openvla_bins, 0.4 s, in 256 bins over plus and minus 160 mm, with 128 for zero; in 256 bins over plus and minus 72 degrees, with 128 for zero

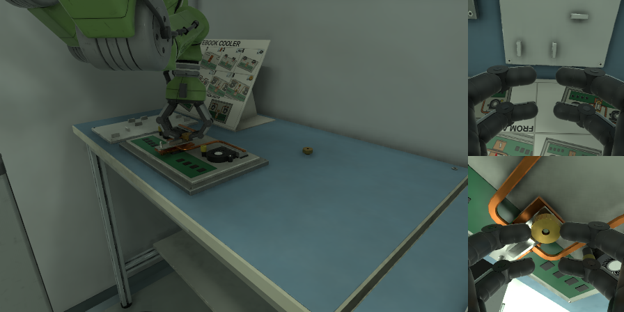R -119 -40 731, -7 97 25, 100 7 0, 23, tips 18 -20 131, 18 19 131, -18 19 130, -18 -19 131. L -183 -231 1017, 1 92 39, -66 -28 69, 15, tips 18 15 130, 18 -16 131, -18 -15 130, -18 15 130. Base. Camera 283, -1 -92 -39

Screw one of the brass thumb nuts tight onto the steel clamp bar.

128 128 128 128 128 128 50 128 126 127 128 130 127 128 124 128 128 132 127 128 128 128 128 128 128 31 128 128 128 128 128 128 128 128 128 128 128 128 128 128 128
